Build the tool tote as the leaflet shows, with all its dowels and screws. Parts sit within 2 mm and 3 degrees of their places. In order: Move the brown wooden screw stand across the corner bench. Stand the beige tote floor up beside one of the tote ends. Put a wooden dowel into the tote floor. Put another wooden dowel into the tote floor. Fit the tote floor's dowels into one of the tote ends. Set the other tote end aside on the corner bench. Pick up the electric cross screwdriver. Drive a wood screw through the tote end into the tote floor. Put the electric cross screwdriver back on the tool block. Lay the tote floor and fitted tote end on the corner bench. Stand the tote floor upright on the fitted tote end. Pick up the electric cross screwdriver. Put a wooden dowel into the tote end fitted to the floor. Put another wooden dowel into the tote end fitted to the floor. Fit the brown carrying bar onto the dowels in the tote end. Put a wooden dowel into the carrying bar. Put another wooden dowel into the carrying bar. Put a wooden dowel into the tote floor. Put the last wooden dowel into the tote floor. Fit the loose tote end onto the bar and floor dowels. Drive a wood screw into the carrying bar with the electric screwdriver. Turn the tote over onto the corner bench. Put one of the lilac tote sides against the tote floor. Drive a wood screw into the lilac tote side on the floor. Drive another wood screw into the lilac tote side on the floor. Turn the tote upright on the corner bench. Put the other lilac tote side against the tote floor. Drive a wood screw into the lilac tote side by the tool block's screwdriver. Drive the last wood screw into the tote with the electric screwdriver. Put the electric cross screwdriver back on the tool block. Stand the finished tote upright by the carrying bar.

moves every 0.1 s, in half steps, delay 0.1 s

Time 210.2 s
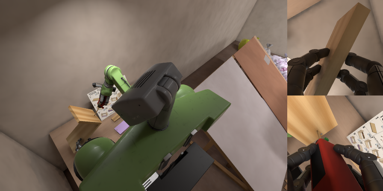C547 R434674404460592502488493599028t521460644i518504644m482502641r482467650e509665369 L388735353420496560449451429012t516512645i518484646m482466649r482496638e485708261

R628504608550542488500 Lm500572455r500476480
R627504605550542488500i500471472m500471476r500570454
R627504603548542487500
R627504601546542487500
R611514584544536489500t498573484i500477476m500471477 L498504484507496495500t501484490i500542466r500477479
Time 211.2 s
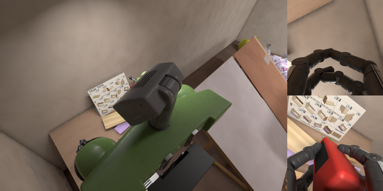C547 R486684449469577556537456582026t522470646i518512643m482505639r482475649e530692367 L388739350419499558449454428000t518499640i518491646m482490645r482484625e486707262

R545506527512512499500i500458468 Li500506500m500509499r500512510
R525502513e504504496 Lt500498500m500507499r500501502e502508498
R510498503502504500500e500504502 Lt500491496i500513494m500512495r500489495e502506498
R502496498t497548476i500458467m500467477r500557459 Lt500481489i500527483m500525485r500475485
Lt500469479i500542466m500540468r500459468
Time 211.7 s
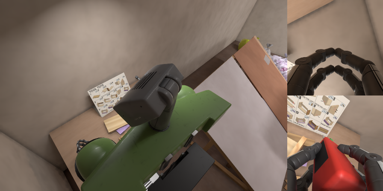C547 R496686456474572564545450574026t521470646i518512643m482505639r482475649e533696366 L388739350419499558449454428000t519505647i518493648m482493647r482506647e486708261

Lt500464472i500548455m500546458r500454457
R502498498 L502498498m500545459r500455458
R509500505498498496500 L504488502504498502500t500466473i500548456
R516504514497498490500 L507472511507496507500m500545460r500456459
R531510530492494479500 L511450523511492513500i500548456
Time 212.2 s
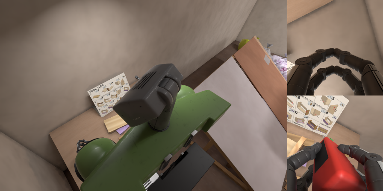C547 R497686457475572564544449574026t522470646i518512643m482505639r482475649e533696367 L388739350419498558449454427000t519502645i518494647m482495645r482503645e486708261

R543516543487492470500 L518428536514486518500
R558516553484488466500t496548475i501458468m501468478r501557460 L521410547516482518500
R570516555480486463500 L522400553516480516500
R575512547480486463500i501458469m501468478r501556461 L522394553517480510500
R570506536482486468500i501459470m501468478r501556461 L524392553516482504500
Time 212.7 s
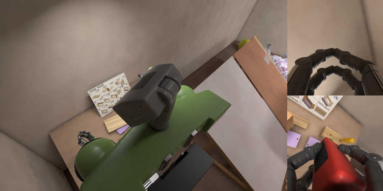C547 R509691468490584553524450583026t521470646i518512643m482505640r482475649e532690379 L392719359414481546465457417000t519502645i518494647m482495645r482503645e474709262

R554500522487490476500 L524390551512484497500
R535498510492492485500i501459469m501468478r501556461 L524388549509488493500
R516496500t497548474i501458468m501467477r501555461 L522388549505496489500
R504494496i501458469m501467478r501555462 L520388549502502486500
Ri501458469m501467478r501555462 L520388549498508484500
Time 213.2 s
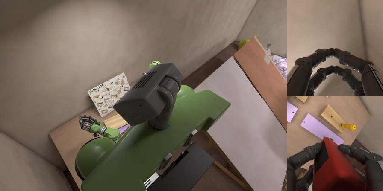C547 R521693474502590543508457590026t521471646i518512643m482506640r482476649e532684388 L398691373408480534474466410000t519502645i518494647m482495645r482503645e467710276

Rt496548474i501458468m501467478r501556461 L521390547494514483500
Ri501458468m501467478r501556461 L521390547492524485500
Ri501458469m501467478r501556461 L521388547489532489500
Ri501459469m502467477r502555462 L519388545487538494500
Ri502458469m502467477r502555462 L519388543486544498500
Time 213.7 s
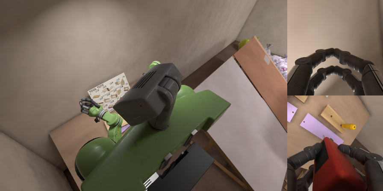C547 R521693474503590543508456590026t521471646i518513643m482506640r482476649e532684388 L403664387413495548456466417000t519502645i518494647m482495645r482503645e465705290

Ri502458469m502467478r502555463 L517398540486548502500
Rt497548473i502458468m502467478r502555463 L514408536489546509500
Ri502458468m502467478r502555463 L511432525493536509500
R500496496498500500500i502458468m502467478r502555463 L506454515495526507500
Ri502458469m502467478r502555462 L502478504498514504500
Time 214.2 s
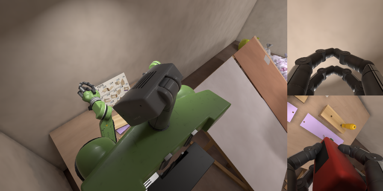C547 R521693474502590544508456590026t521471646i518513643m482506640r482476649e532685388 L408639399436499577431456442000t519502645i518494647m482495645r482503645e461696299

R500496496i502458469m502467478r502555462
Ri502458469m502467478r502555463
Ri502458469m502467478r502555463 L500500496
Ri502458469m502467478r502555463
Ri502458469m502467478r502555463
R498496496i502458469m502467478r502555463
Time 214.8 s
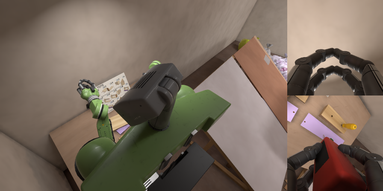C547 R521693474503590543508457590026t521471646i518513644m482506640r482476649e532684388 L409637400441499581429454447000t519502645i518494647m482495645r482503645e461695300

R495496495i502458468m502467478r502555463 L497500494
R495496493i502458468m502467478r502555463
Ri502458469m502467478r502555464
Ri502458469m502467478r502555464
Ri502458469m502467478r502555464
Ri502458469m502467478r502555464
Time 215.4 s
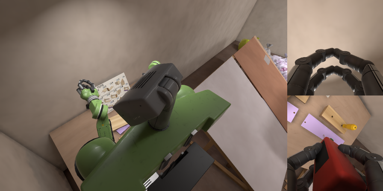C547 R521693474503590543508457590026t521471646i518513644m482506640r482476649e532684388 L408637400441499581429454447000t519502645i518494647m482495645r482503645e461695300

Ri502458469m502467478r502555464 B506497504
Ri502458469m502467478r502555464 B517490510
Ri502458469m502467478r502555464 B531483518
Ri502458469m502467478r502555464 B540478523
Ri502458469m502467478r502555464 B542477525
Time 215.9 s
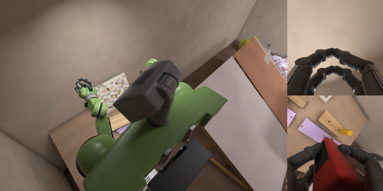C547 R513692481501590544505456590026t521471646i518513644m482506640r482476649e528684395 L404636403438498578431454444000t519502645i518494647m482495645r482503645e459695306

Ri502458469m502467478r502555464 B537479522
Ri502458469m503467478r502555464 B526485516
Ri502458469m503467478r502555464 B512493507
R507480473504500500500t496548473i502458469m503467478r502555464
Ri503458469m503467478r502555464
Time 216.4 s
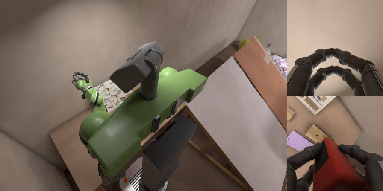C547 R499695501499591542499458591026t521471646i518513644m482506640r482476649e519684413 L393638417434500575434454441000t519502645i518494647m482495645r482503645e456695319

Ri503458469m503467478r502554465
R497502506i503458469m503467478r502554465
Ri503458469m503467478r502554465
Ri503458469m503467478r502554465
Ri503458469m503467478r502554465
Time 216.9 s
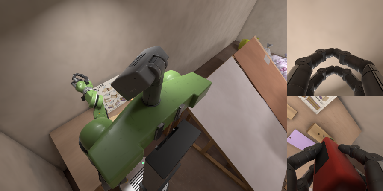C547 R499693498499590543499457590026t521471646i518513644m482506640r482476649e519684413 L394637414434499575434454441000t519502645i518494647m482495645r482503645e455695319

Ri503458469m503467478r502554465
Ri503458469m503467478r502554465
Ri503458469m503467478r502554465
R500500496i503458469m503467478r502554465 L498502496
R498514502i503458469m503467478r502554465e498514504 L498516504e498514504
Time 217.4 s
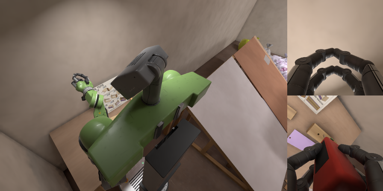C547 R500693497499590543500457590026t521471646i518513644m482506640r482476649e519684413 L395636413434499575434454441000t519502645i518494647m482495645r482503645e455695319

R498530502i503458469m503467478r502554465e498530504 L498532504e500532504
R498544500i503458469m503467478r502554465e500544500 L500546500e500546500
R500550496i503458469m503467478r502554465e500548498 L501552494e503550494
R501550494i503458469m503467478r502554465e500550498 L503554492e503550494
R503544492i503458469m503467478r502554465e500548500 L501548492e500548498
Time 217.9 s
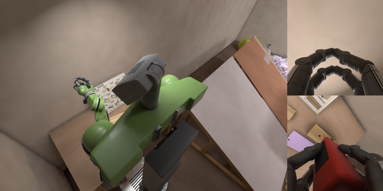C547 R499704499499590543500457590026t521471646i518513644m482506640r482476649e519693413 L394647415434499575434454441000t519502645i518494647m482495645r482503645e456703319

R501540494i503458469m503467478r502554465e500544502 L501544494e500546502
R500540498i503458469m503467478r502554465e498544502 L498544498e498546504
R498542498i503458469m503467478r502554465e498544504 L500546498e500546502
R500536498i503458469m503467478r502554465e498542504 L500540498e498544504
R500524496i503458469m503467478r502554465e497532506 L500526496e497536510
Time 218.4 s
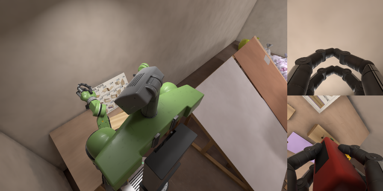C547 R499715498499590543500457590026t521471646i518513644m482506640r482476649e519705413 L394658415434499575434454441000t519502645i518494647m482495645r482503645e456715319

Ri503458469m503467478r502554465
Ri503458469m503467478r502554465
Ri503458469m503467478r502554465
Ri503458469m503467478r502554465
Ri503458469m503467478r502554465 L500500496
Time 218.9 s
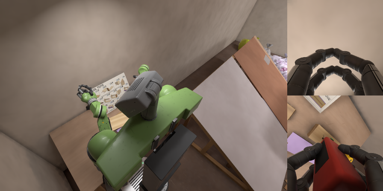C547 R499718498499590543500457590026t521471646i518513644m482506640r482476649e519709413 L394662414434499575434454441000t519502645i518494647m482495645r482503645e455720320

R500498498i503458469m503467478r502554465
R502502504496500500500i503458469m503467478r502554465
R505506511492498497500i503458469m503467478r502554465
R509514523486498496500i503458469m503467478r502554465
R514520534483498494500i503458469m503467478r502554465
R516524538481498494500i503458469m503467478r502554465
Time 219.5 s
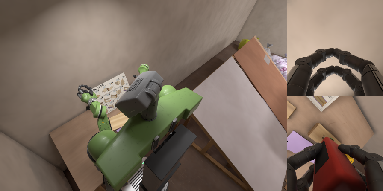C547 R500720501500592538498462592026t521471646i518513644m482506640r482476649e518707417 L394662414434499575434454441000t519502645i518494647m482495645r482503645e455720320

R514522536481496494500i503458469m503467478r502554465
R511516525486498496500i503458469m503467478r502554465
R507506513492498497500i503458469m503467478r501554465
R502500502i503458469m503467478r501554465
R500494498500500500500i503458469m503467478r501554465
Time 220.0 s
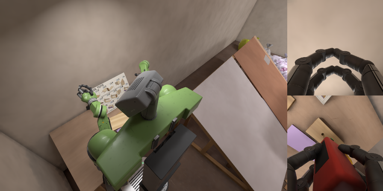C547 R503726509504597524495476597026t521471646i518513644m482506640r482477649e518701427 L394662415434499575434454441000t519502645i518494647m482495645r482503645e455720320

R500494496i503458469m503467478r501554465
Ri503458469m503467478r501554465
Ri503458469m503467478r501554465
R500500496i503458469m503467478r501554465
R501504494i503458469m504467478r501554465
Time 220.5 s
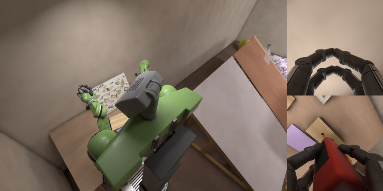C547 R504726509504597524495476597026t521471646i518513644m482506640r482477649e518700427 L394662414434499575434454441000t519502645i518494647m482495645r482503645e455720320

R499508494i503458469m504467478r501554465
R499508494i503458469m504467478r501554465
R501510494i503458469m504467478r501554465
R500514496i503458469m504467478r501554465
R500518496i503458469m504467478r501554465
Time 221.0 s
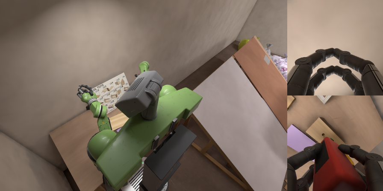C547 R504729509504597524495476597026t521471646i518513644m482506640r482477649e518702426 L394662414434499575434454441000t519502645i518494647m482495645r482503645e455720320

R500522496i503458469m504467478r501554465
R499526494i503458469m504467478r501554465
R498530496i504458469m504467478r501554465
R498530496i504458469m504467478r501554465
R500528496i504458469m504467478r501554465
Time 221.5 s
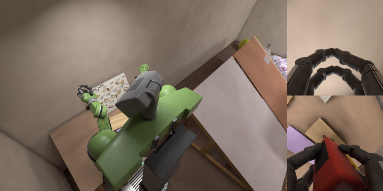C547 R503736509504597524495477597026t521471646i518513644m482506640r482477649e518706425 L394662414434499575434454441000t519502645i518494647m482495645r482503645e455720320

R500524496i504458469m504467478r501554465
R500522498i504458469m504467478r501554465
R498518498i504458469m504467478r501554465
R498514496i504458469m504467478r501554465
Ri504458469m504467478r501554465
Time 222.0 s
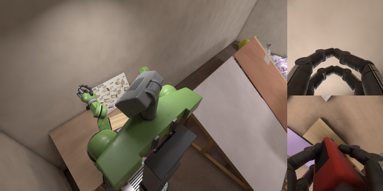C547 R503744509504597524495477597026t521471646i518513644m482506640r482477649e519709424 L394662414434499575434454441000t519502645i518494647m482495645r482503645e455720320

Ri504458469m504467478r501554465
Ri504458469m504467478r501554465
Ri504458469m504467478r501554465
Ri504458469m504467478r501554465
Ri504458469m504467478r501554465
Ri504458469m504467478r501554465
R498494498i504458469m504467478r501554465
Ri504458469m504467478r501554465
Ri504458469m504467478r501554465
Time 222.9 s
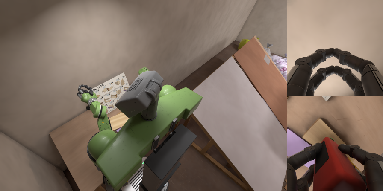C547 R503745509504597524495477597026t521471646i518513644m482506640r482477649e519710423 L394662414434499575434454441000t519502645i518494647m482495645r482503645e455720320

Ri504458469m504467478r501554465
Rt497545475i502459471m502468479r501552467
R500496498t498525492i502478489m502483492r500529489
Rt500499500i500499500m500499500r500500501
Ri500500501m500500501r500499500
Rt499498500i500501500m500501500r500499499
Rt499499500i500501500m500502500r500500499
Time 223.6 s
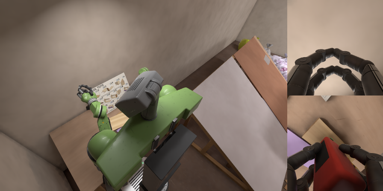C547 R503745509504597524495476597030t522468646i518515645m482507641r482474651e519710423 L394662415434499575434454441000t519502645i518494647m482495645r482503645e455720320

Rt499498499i500502499m500503500r500499499
R500496496t498492500i500517501m500520504r500491498
Rt498487500i500525501m500531505r500485496
Rt498488500i500522501r500487496
Rt499496500i500510501m500515502r500495498
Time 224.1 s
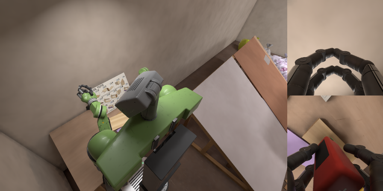C547 R503744509504597524495476597051t520460646i518528646m482523645r482466648e519710423 L394662414434499575434454441000t519502645i518494647m482495645r482503645e455720320

Rt499503500m500504500r500501500
Rt500506500i500498500
Rt500506500m500499500
Rt500505500i500499500
Rr500501500
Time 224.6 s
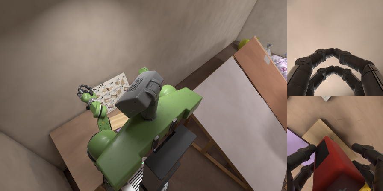C547 R503745509504597524495476597061t519460646i518537646m482537646r482462647e519710423 L394662414434499575434454441000t519502645i518494647m482495645r482503645e455720320

hold
hold
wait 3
R500494496
R501490494
R501480492
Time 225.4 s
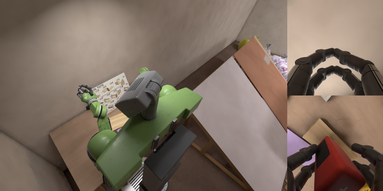C547 R503744509504597524495476597058t519463646i518537646m482537646r482463647e519710423 L394662414434499575434454441000t519502645i518494647m482495645r482503645e455720320

R501468490
R501456492
R499444494e494478513
R498436496e494474519
R500432496e496466518 Le500502500
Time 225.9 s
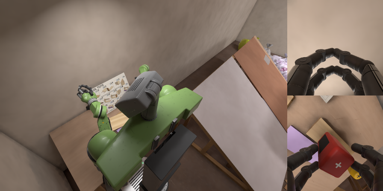C547 R503734508504597524495476597058t519463646i518537646m482537646r482463647e519707424 L394662414434499575434454441000t519502645i518494647m482495645r482503645e455720320

R502436498
R502442498
R500454496
R498466496
R498480496
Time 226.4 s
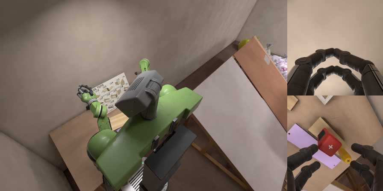C547 R504720508504597524495476597058t519463646i518537646m482537646r482463647e518698427 L394662414434499575434454441000t519502645i518494647m482495645r482503645e455720320

R500490498
hold
hold
hold
hold
R489494493502496502500t500497500i500504500m500504500r500497500
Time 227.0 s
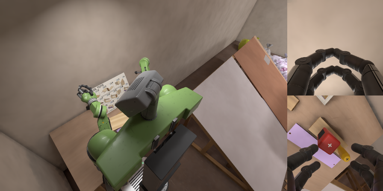C547 R504719508504597524495476597058t519463646i518537646m482537646r482463647e518696428 L394662414434499575434454441000t519502645i518494647m482495645r482503645e455720320

R471490491503494506500t500491500i500509500m500510500r500491500
R446482484505488511500t500486500i500514500m500515500r500486500
R424476477507482513500t500483500i500517500m500518500r500482500
R405474467506478515500t500482500i500519500m500518500r500481500
R396474462505478513500t500481500i500519500m500518500r500481500
